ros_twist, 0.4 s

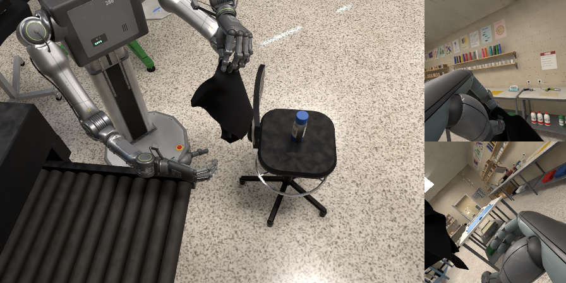R 796 19 1040, 4 99 -14, 100 -4 0, 44, tips 18 25 148, 25 87 149, 5 86 149, -15 88 145, -33 90 130. L 788 122 1439, 47 -57 -67, -82 0 -57, 0, tips 17 -43 148, 25 -60 149, 4 -62 149, -15 -65 144, -33 -71 130. Camera 1396 -335 2145, -48 30 -82, 61 79 -7

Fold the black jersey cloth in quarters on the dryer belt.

right_twist: {linear: {x: -0.006, y: 0.128, z: 0.033}, angular: {x: -0.02, y: 0.01, z: -0.07}}
right_gripper: {position: 0.039}
right_thumb: {thumb_x: 0.000, thumb_y: 0.012, thumb_z: -0.001}
right_index: {index_x: 0.000, index_y: -0.005, index_z: 0.000}
right_middle: {middle_x: 0.000, middle_y: -0.005, middle_z: 0.000}
right_ring: {ring_x: 0.000, ring_y: -0.010, ring_z: 0.000}
right_little: {little_x: 0.000, little_y: -0.010, little_z: 0.000}
left_twist: {linear: {x: 0.000, y: 0.001, z: 0.000}, angular: {x: 0.00, y: 0.00, z: 0.00}}
left_gripper: {position: 0.000}
left_thumb: {thumb_x: 0.000, thumb_y: 0.000, thumb_z: 0.000}
left_index: {index_x: 0.000, index_y: 0.000, index_z: 0.000}
left_middle: {middle_x: 0.000, middle_y: 0.000, middle_z: 0.000}
left_ring: {ring_x: 0.000, ring_y: 0.000, ring_z: 0.000}
left_little: {little_x: 0.000, little_y: 0.000, little_z: 0.000}
